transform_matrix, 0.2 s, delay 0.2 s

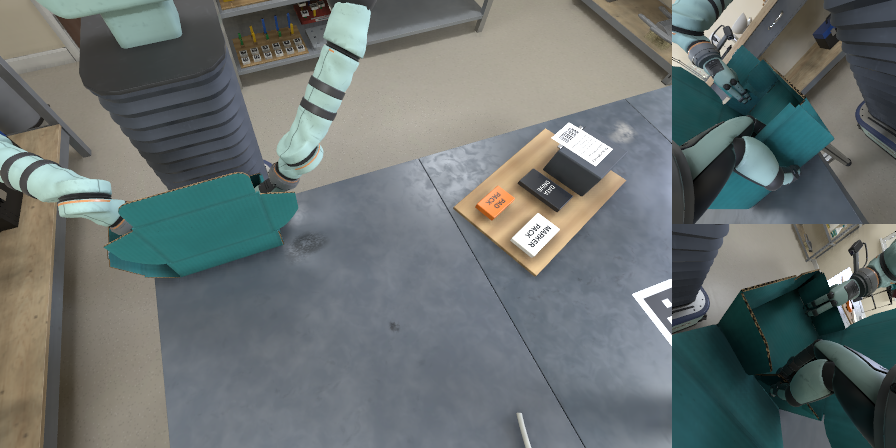R 456 -76 798, 26 -17 -95, -3 98 -18, 0, tips 13 32 104, 18 42 105, 5 42 104. L 411 147 776, 0 1 -100, -10 100 1, 17, tips 13 -26 103, 18 -52 106, 3 -58 104. Base. Camera 868 176 1483, -46 14 -88, 31 95 -2
right matrix: -0.965 -0.026 0.259 0.456 -0.072 0.982 -0.172 -0.076 -0.250 -0.185 -0.950 0.798; gripper: 0.000; thumb: 0.013 0.032 0.104; index: 0.018 0.042 0.105; middle: 0.005 0.042 0.104
left matrix: -0.995 -0.098 -0.001 0.411 -0.098 0.995 0.014 0.147 -0.001 0.014 -1.000 0.776; gripper: 0.017; thumb: 0.013 -0.026 0.103; index: 0.018 -0.052 0.106; middle: 0.003 -0.058 0.104
base: 0.000 0.000 0.000

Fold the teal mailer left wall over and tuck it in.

right matrix: -0.966 -0.027 0.256 0.456 -0.075 0.981 -0.179 -0.079 -0.246 -0.192 -0.950 0.791; thumb: 0.017 0.065 0.086; index: 0.015 0.021 0.093; middle: 0.004 0.035 0.100
left matrix: -0.995 -0.100 0.000 0.412 -0.100 0.995 0.016 0.147 -0.001 0.016 -1.000 0.766; gripper: 0.002; thumb: 0.014 -0.032 0.101; index: 0.017 -0.044 0.103
